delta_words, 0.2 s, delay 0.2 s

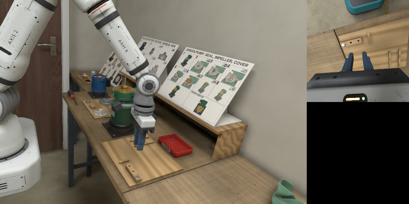R 2 397 635, -1 100 0, -39 -1 92, 24. Camera 1292, 5 35 94, 99 -14 0

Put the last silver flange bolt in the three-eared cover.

R right 9 down 50 near 53 ccw 34
